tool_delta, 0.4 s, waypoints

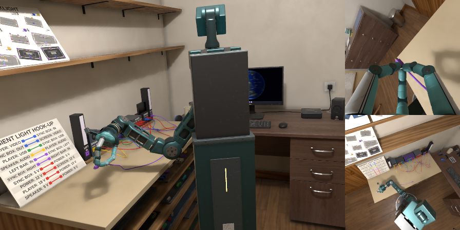R -335 446 1069, -24 65 -72, 11 76 65, 3, tips 0 -13 152, 8 5 149, -7 4 148. Base. Camera 1426, -2 25 97, 100 9 0

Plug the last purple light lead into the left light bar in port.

R568532472516549500498t500500500i488493492m514492489 B500500501
